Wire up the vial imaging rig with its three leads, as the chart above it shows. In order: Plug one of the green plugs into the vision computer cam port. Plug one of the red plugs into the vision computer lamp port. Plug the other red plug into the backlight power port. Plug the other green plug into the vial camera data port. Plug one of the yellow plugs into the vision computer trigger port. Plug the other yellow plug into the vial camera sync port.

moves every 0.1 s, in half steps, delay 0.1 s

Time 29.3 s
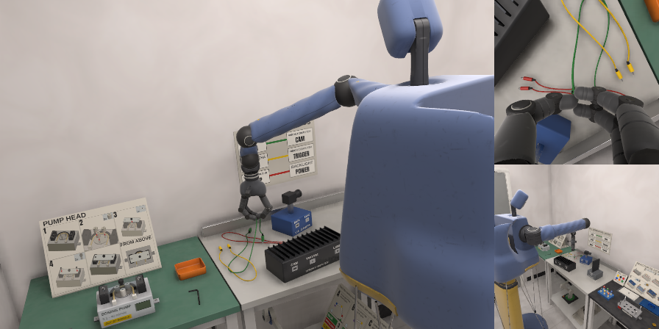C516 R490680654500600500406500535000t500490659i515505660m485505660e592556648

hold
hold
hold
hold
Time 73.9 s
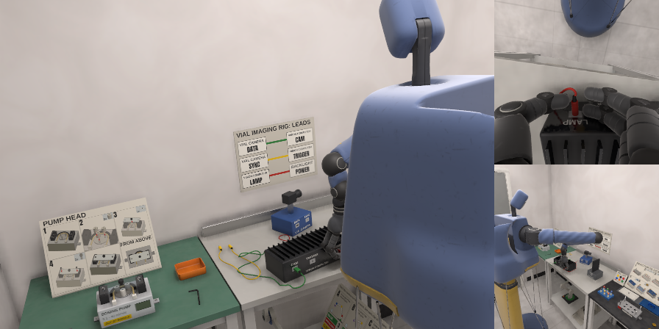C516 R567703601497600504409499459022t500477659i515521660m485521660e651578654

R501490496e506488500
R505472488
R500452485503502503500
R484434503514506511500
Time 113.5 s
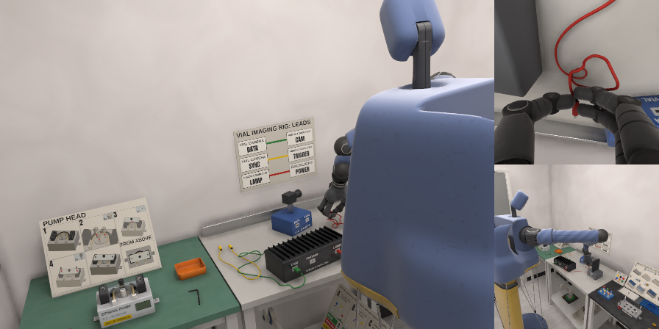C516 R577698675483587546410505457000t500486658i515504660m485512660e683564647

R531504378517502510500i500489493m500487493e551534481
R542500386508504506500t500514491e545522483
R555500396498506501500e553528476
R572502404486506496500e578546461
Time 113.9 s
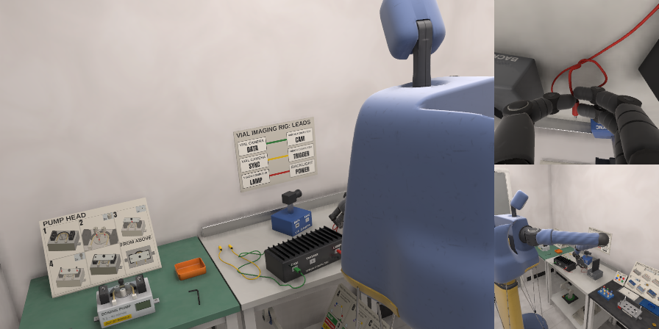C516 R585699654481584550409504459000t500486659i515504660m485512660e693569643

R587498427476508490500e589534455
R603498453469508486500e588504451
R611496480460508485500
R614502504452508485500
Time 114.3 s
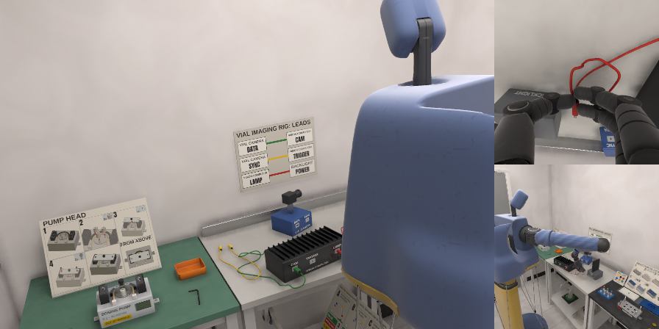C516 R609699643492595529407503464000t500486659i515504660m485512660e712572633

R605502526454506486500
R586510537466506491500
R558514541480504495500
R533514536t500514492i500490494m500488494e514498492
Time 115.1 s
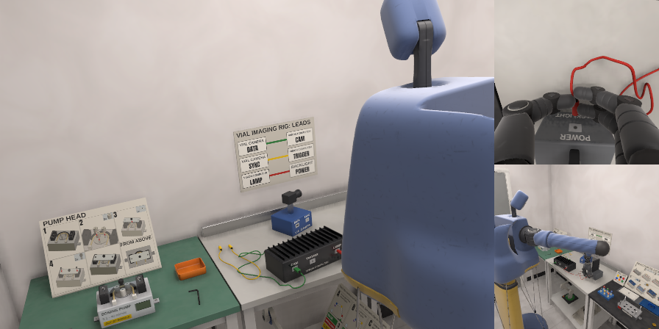C516 R627703653497600508406500467000t500486659i515504660m485512660e724571624

hold
R497498503
R493496512496498499500
R491494519495496497500
R491494519496496499500
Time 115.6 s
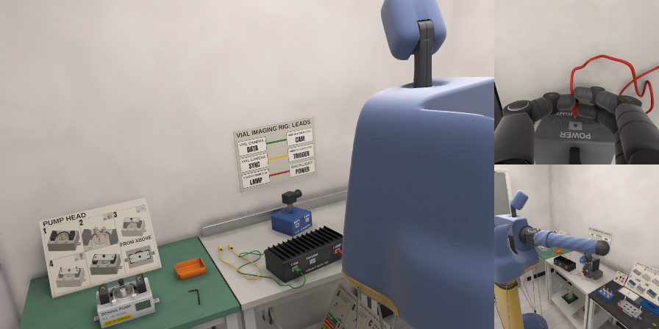C516 R625703656498600505406500465000t500486659i515504660m485512660e722571626

R492496517
R494496514500500500500
R495496510
hold
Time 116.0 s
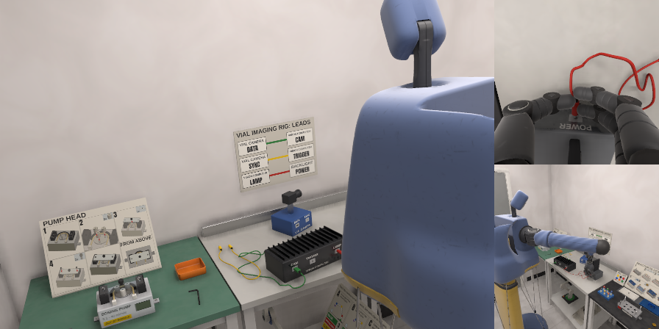C516 R624703659498600505406500465000t500486659i515504660m485512660e720570627

Rt500512493i500491495m500489495
R499498502t500513491i500490494m500488493
Rt500515490i500489493m500487493
R496496507
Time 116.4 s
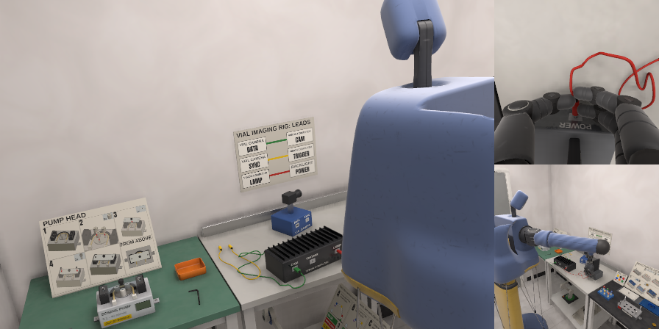C516 R624703659498600505407500465000t500486659i515504660m485512660e720570627

R491496519
R488496524
R490496517
R498498507
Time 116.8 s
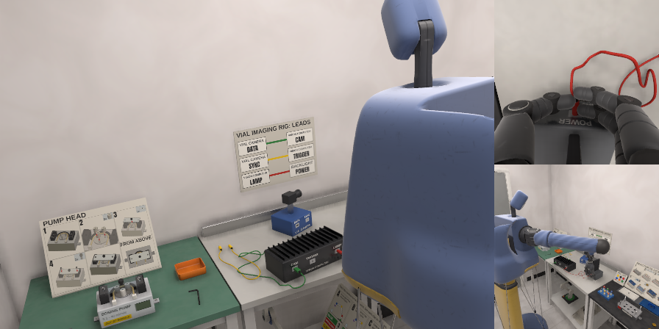C516 R623703660498600505407500465000t500487659i515504660m485512660e718570628

R501498502
R502498499
hold
hold
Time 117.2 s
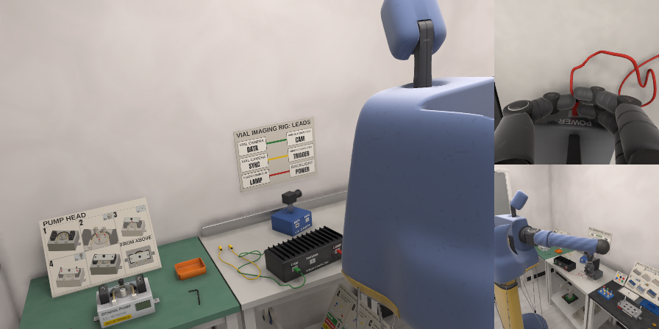C516 R623703660498600505406500465000t500487659i515504659m485512660e719571628

Rt500513491i500491494m500488493
R499498502t500505495i500500497m500496496
Rt500495500i500510500m500505499
R499496502t500490502i500510500m500509500
Rt500489502i500517501m500509501
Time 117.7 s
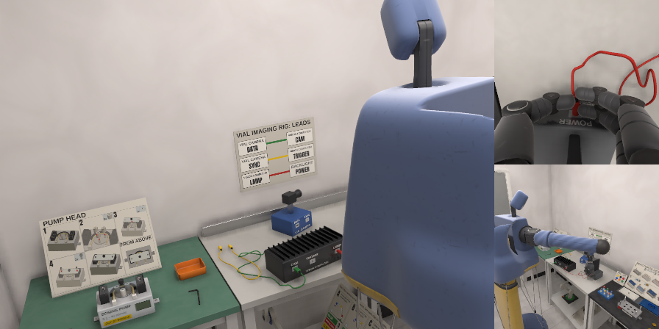C516 R624703661498600505406500465007t500483659i515510659m485515659e719571628

Rt500493500m500507501
Rt500498499i500508501m500503500
R500492494t500501499i500502501
R502476487i500499500m500499500
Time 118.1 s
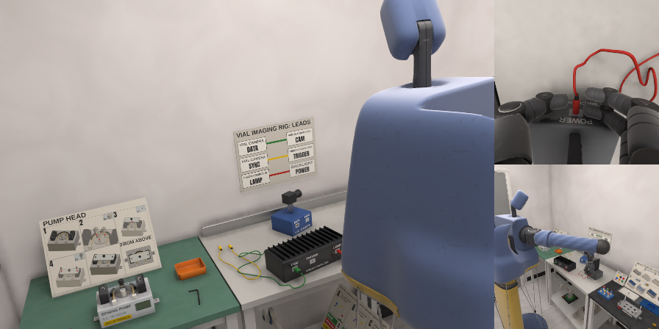C516 R624702661498600505406500465023t500477659i515522660m485522660e719571628

R500458479500502500500t500505500i500496500m500496500e512488490
R471448473500512500500t500503499i500499499m500499499e488480508
R434448473499522498500t500507497i500496498m500496498
R402458479498532499500t500500499i500499500m500499500
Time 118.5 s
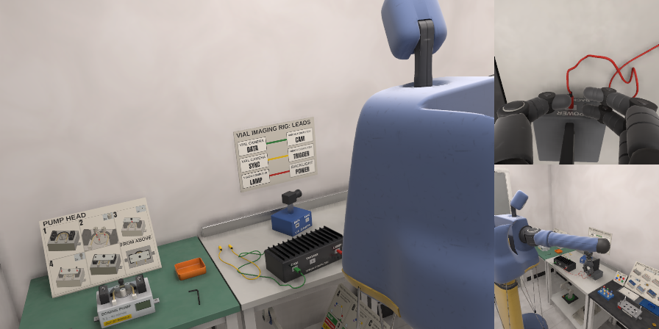C516 R615692656498600505403500476014t500482657i515519659m485519659e716567630

R380466483498538499500t500504498i500495499m500495499
R375474484498540499500t500499502i500498501m500499501e387482564
R374474483498540501500t500502499i500498499m500498499
R376472482498540501500t500498502i500501501m500501501
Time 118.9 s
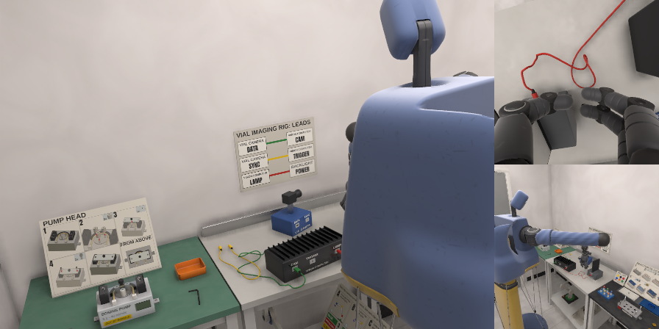C516 R592687653500600504400500502011t500483658i515516659m485516659e692563643

R378474481498540501500t500499501i500500501m500500501e381494543
R374476483498542501500e376492538
R375482484498540501500e378498531
R372494483499540502500e378508525
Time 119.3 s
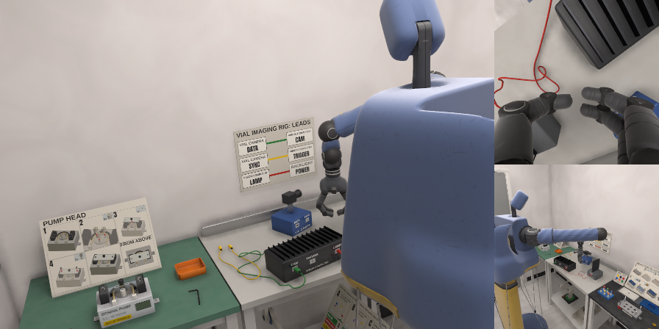C516 R565683650501600502405500531012t500482658i515517660m485517660e665561652

R374506483501542502500e381516520
R375514484501542502500e379518514
R375516484499540502500e371496506
R377520484499540502500e371498500
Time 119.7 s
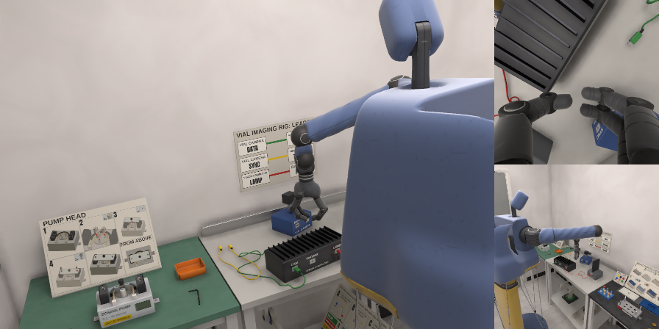C516 R538687647502600501419501559012t500482658i515516660m485517660e637562655

R377516484501540502500e382512497
R378520481501540502500e392532494
R383522484501538504500e396540487
R396528487501534504500e411542486
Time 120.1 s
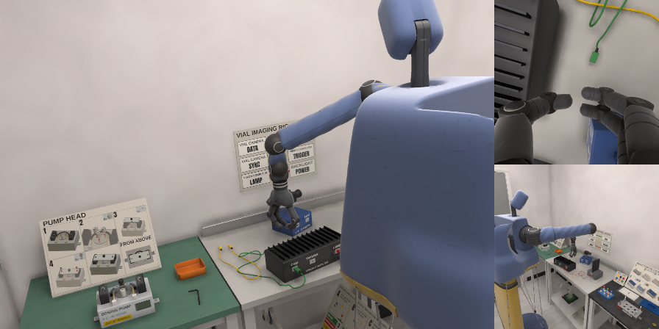C516 R512691644501600500440501580012t500482658i515516660m485517660e611567653

R420530490501526504500
R454532493501514502500
R486534496
R500518500502502501500
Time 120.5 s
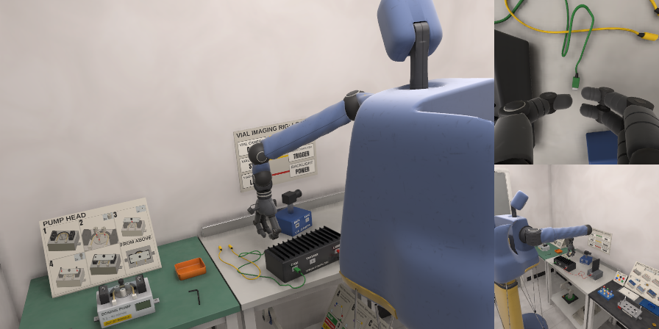C516 R500698642501600499450501587012t500482658i515516660m485517660e600573651

hold
hold
hold
R488512493493502496500
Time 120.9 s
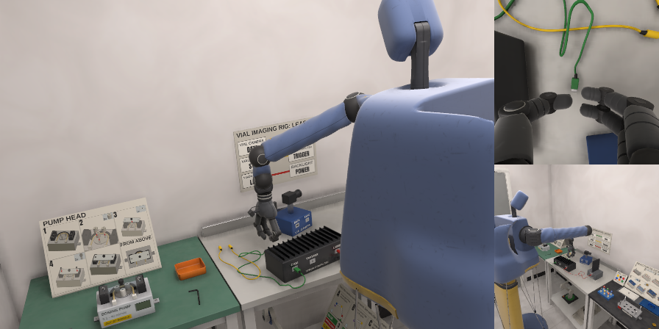C516 R501699643500600500451500587012t500482658i515516660m485517660e601574651

R475526493483506492500e454526484
R471534494483508490500
R476530495486506494500
R487530491491504496500
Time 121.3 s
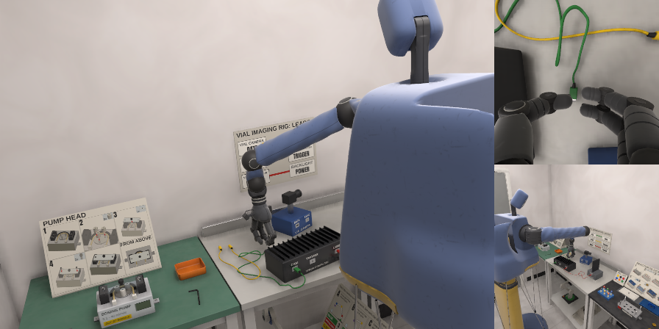C516 R495707641506599487456515589012t500482658i515516660m485517660e591580648

R495522497
R499520498
R499518498
R499510496
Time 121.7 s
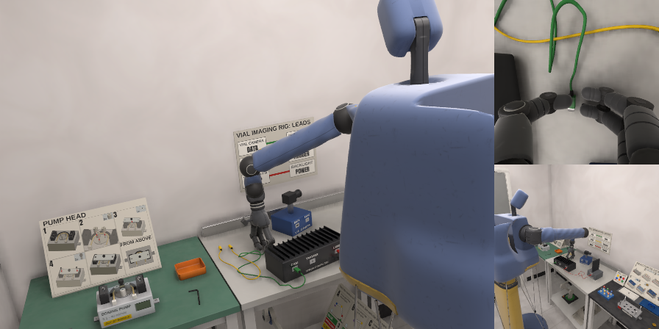C516 R495711641506599486456515589012t500482658i515516660m485517660e589583647

hold
hold
hold
R503500489t500499502
